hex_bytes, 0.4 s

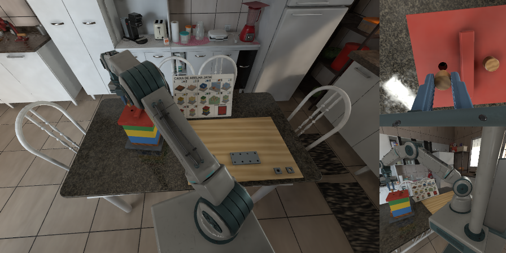R -318 535 604, 0 100 0, 100 0 -9, 23. Base. Camera 838, 0 77 64, 100 0 0

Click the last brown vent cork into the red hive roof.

800807850800800800FFF800800800
